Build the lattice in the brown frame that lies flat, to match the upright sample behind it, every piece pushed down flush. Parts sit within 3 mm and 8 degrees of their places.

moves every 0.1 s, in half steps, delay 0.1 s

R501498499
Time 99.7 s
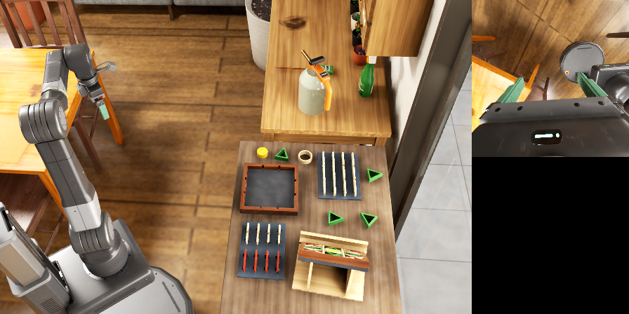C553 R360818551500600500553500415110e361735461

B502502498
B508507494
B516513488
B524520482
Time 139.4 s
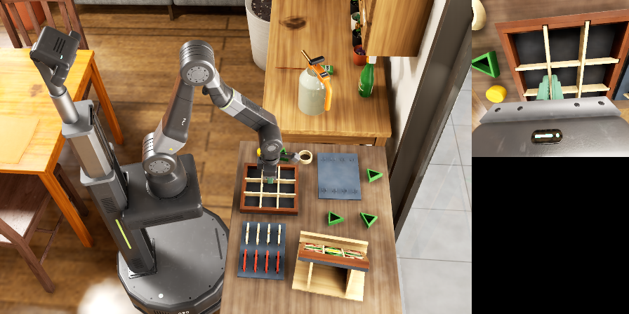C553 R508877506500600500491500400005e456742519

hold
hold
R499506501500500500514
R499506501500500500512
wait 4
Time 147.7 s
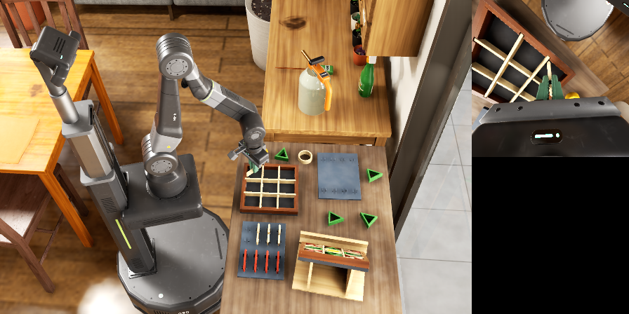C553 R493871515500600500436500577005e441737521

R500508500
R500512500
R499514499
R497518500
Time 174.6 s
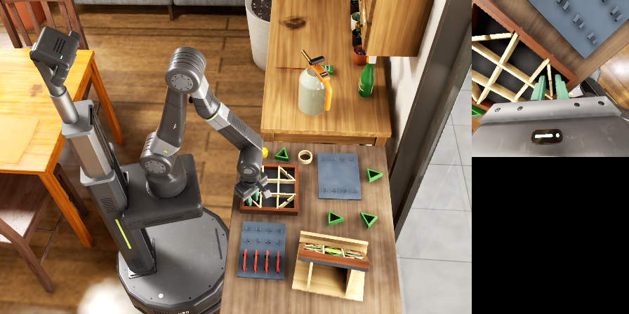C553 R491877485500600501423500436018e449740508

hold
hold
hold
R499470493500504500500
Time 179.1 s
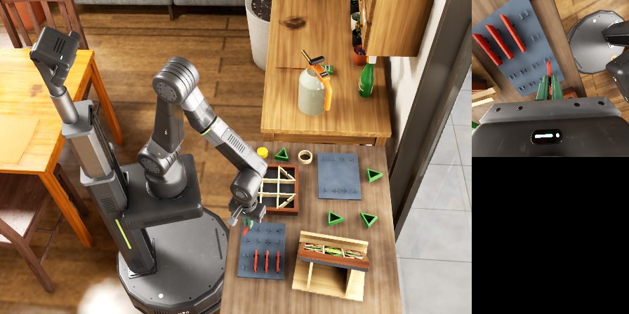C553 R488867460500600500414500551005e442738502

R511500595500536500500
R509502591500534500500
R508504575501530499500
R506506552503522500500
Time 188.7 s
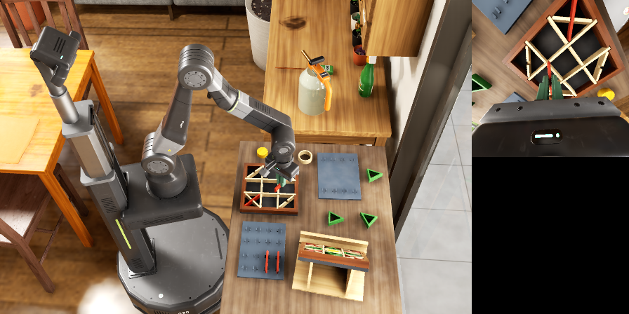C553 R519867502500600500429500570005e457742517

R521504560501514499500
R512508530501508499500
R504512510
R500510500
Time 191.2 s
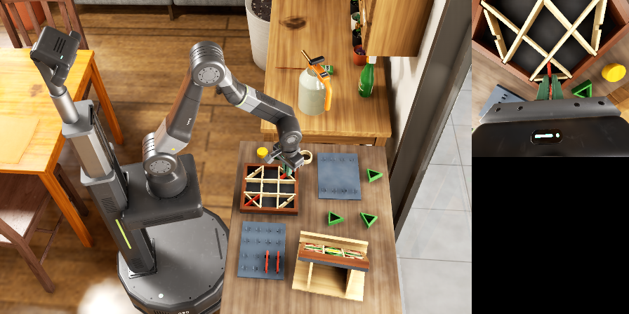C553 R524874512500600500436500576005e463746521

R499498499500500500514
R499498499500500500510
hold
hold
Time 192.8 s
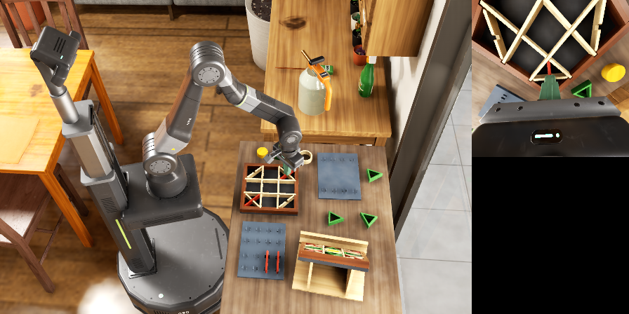C553 R524874512500600500435500576000e463746521

R497506500
hold
hold
R496484484500498500500
R494464465500492500526
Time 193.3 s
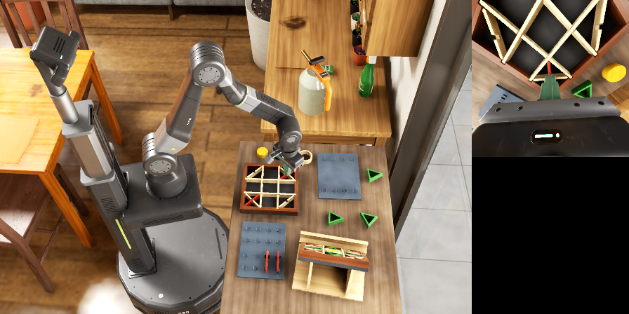C553 R523874512500600500435500576000e463746521

R489464433500482500500
R483478408500476500500
R482490395500474500500
R482494395500472500500
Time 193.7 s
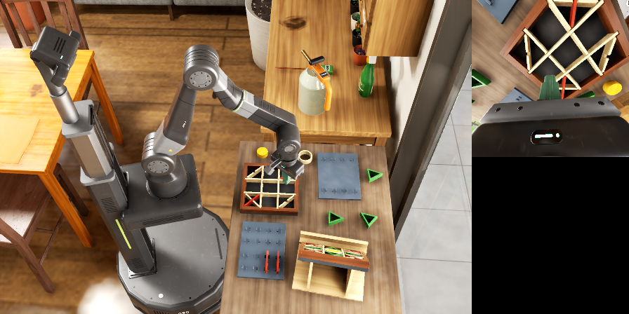C553 R521868496500600501425500567010e459743515

R482496395500472500500
R484498394497472500500
R484498394496472496500
R481498396495474491500
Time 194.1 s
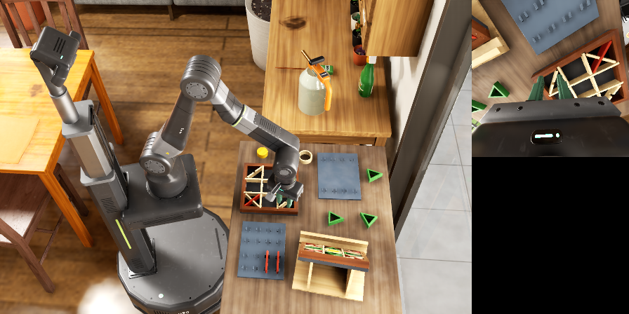C553 R518868473501600500413500549026e459744505

R478500396493474487500
R478502396492474486500
R480500395493474487500
R481500396495474489500
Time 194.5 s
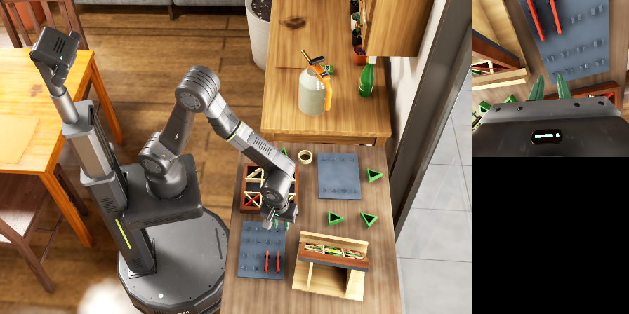C553 R514868447511599498405511529026e457745492

R482502401496474493500
R482508409497476497500
R486512433499482499500
R491514462499488499500
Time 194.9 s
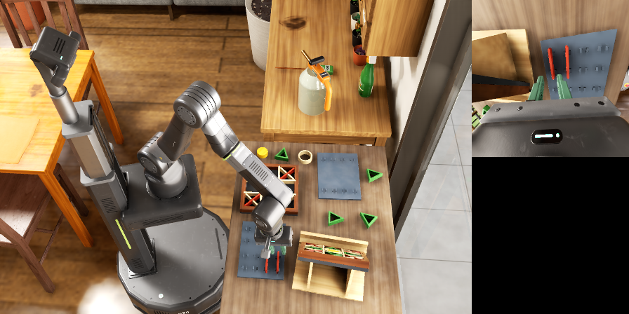C553 R511869429515599499402515513026e457748483

R496508484
R499502496
hold
hold
R499510501
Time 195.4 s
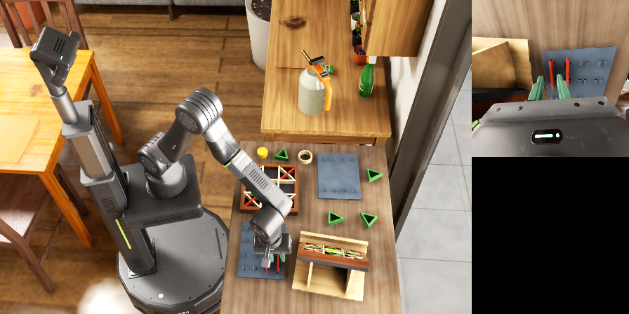C553 R510871426516599499402516510026e458750479

R499522501
R497526503
R497522503500500500474
R497516503
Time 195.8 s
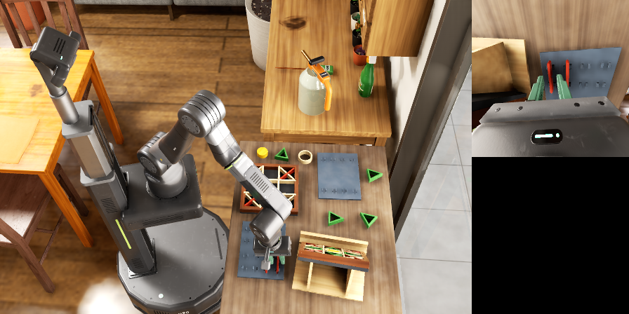C553 R510876426516599499402516510026e461752478

R499508501
R499502501
hold
hold
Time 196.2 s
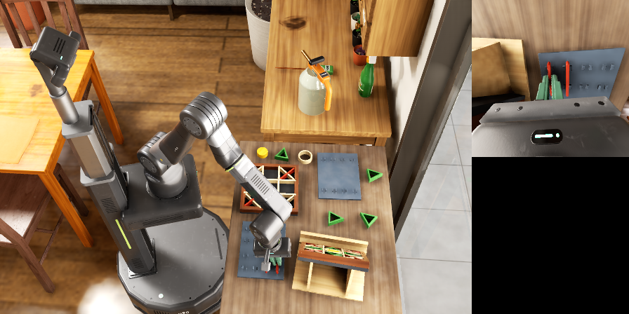C553 R510877426516599499402516510005e461752477

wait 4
R500468506500498500500
R502440517500494500500
R508442548500482500500
R513466579500470500500
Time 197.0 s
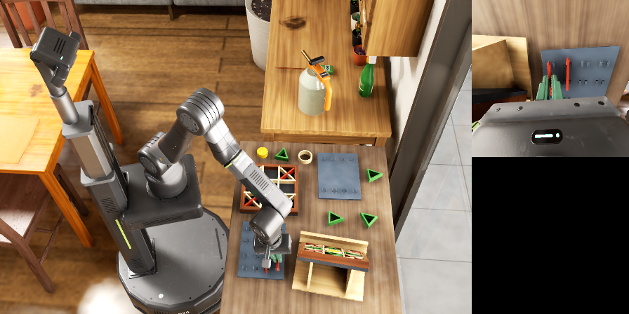C553 R510871427516599499402516508005e458749480

R518484594500462503500
R521494594500462508500
R519500590500464511500
R517500589498464513500
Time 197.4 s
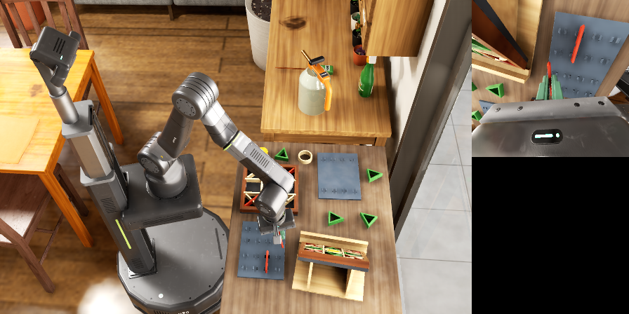C553 R515867448511599502403511479005e457745492

R515498591495462513500
R517498592495464513500
R516500595497464508500
R515502594498464504500
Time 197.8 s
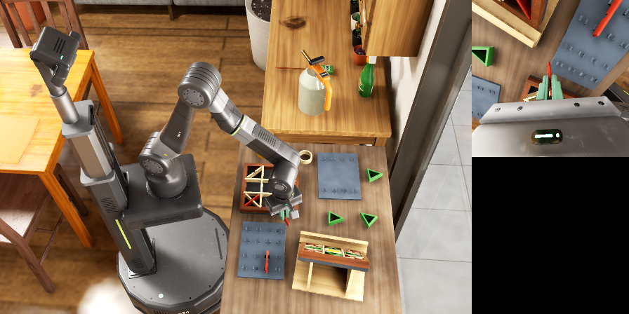C553 R518867467501600501412502453005e459744502

R513502577499468501500
R509504555500478500500
R505508528500488500500
R503512509
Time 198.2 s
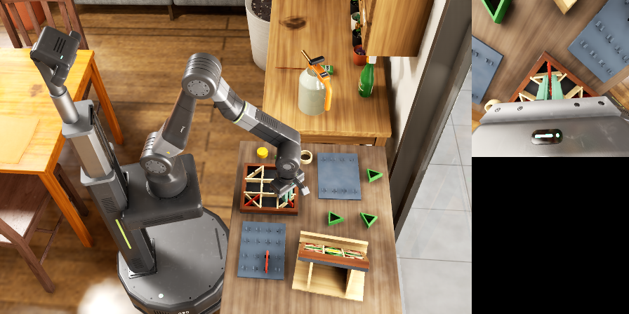C553 R521868481500600500422500437005e460744507

R500510500
R499506499
hold
hold
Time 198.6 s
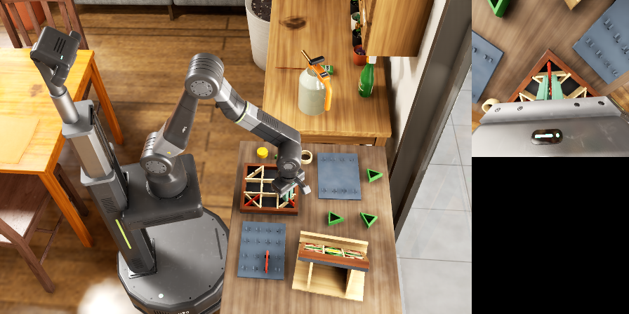C553 R521870482500600500423500436005e461745508

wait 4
R497502500
R497504500
R497508500
R499512499
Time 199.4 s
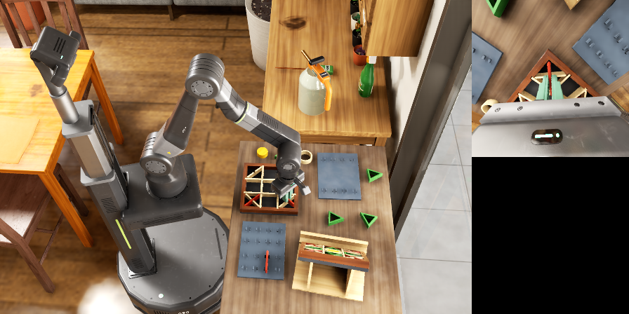C553 R521871482500600500423500436005e462745507

R499514499
R497514500
hold
hold
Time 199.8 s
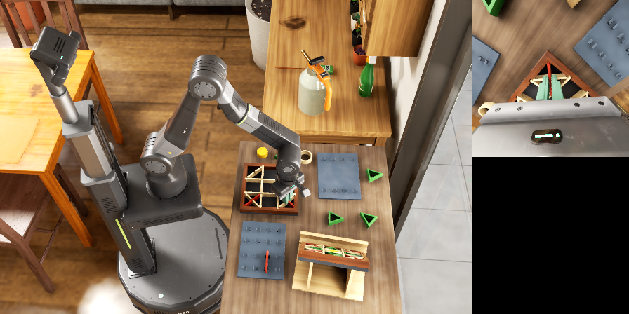C553 R521874482500600500423500436005e464746507

hold
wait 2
R500498500500500500514
R500498500500500500510
R497500500
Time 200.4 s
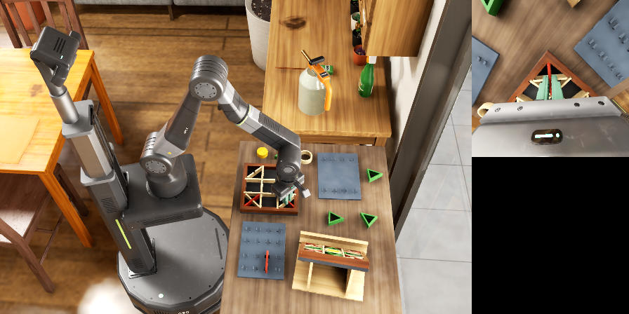C553 R521874482500600500424500436005e464747507

hold
hold
R499498501
R499492501
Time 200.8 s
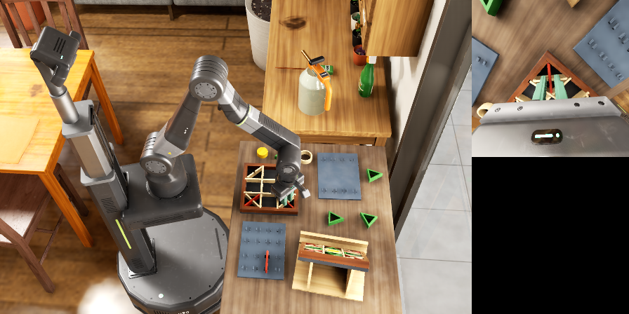C553 R521874482500600500423500436015e464747507

R499482501
R499480501500500500485
R497488500
hold
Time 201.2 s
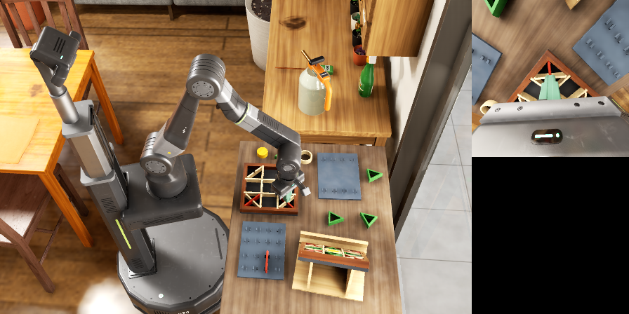C553 R521871482500600500423500436000e462745507

hold
R499504501
R499512501
R497516500
R497516500
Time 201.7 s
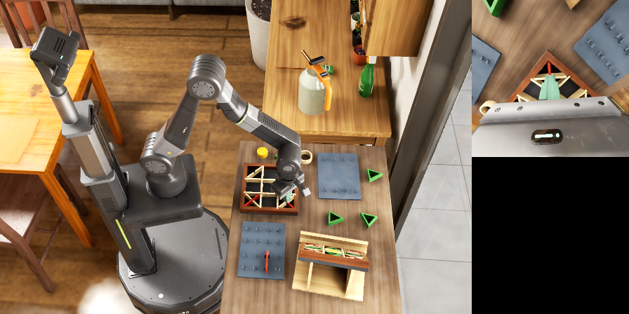C553 R521872482500600500423500436000e463746507

R497510500
R499504501
hold
hold
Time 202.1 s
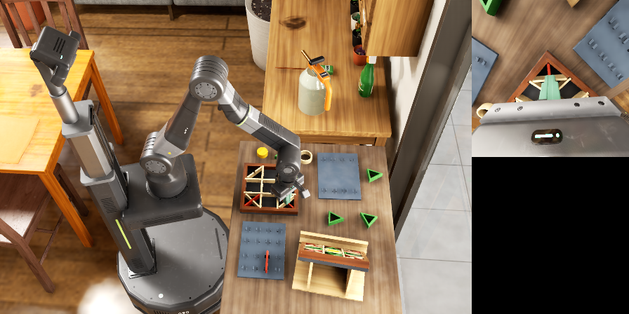C553 R521874482500600500423500436000e464747507

R490482490500506500500
R479462473500514500526
R464462448500524500500
R455478427500532500500
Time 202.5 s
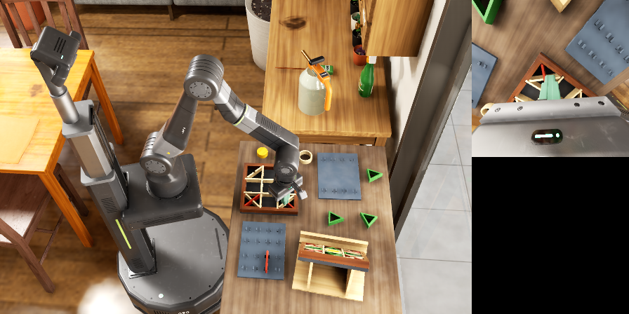C553 R517869476500600500417500444000e459744505

R451490417500538500500
R452496416500538500500
R459498414500538500500
R465498412500538500500
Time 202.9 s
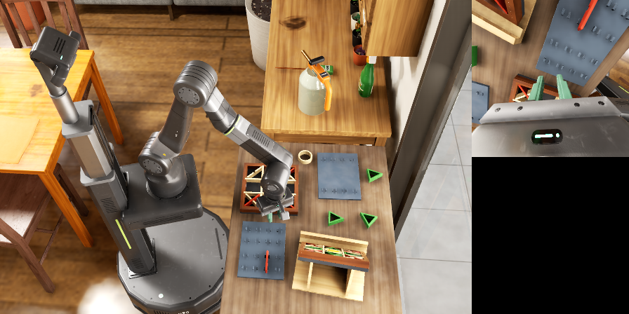C553 R508868457500600501405500469026e455743496

R472500407499538501500
R479502406497538500500
R483506411497536500500
R485506415499532501500
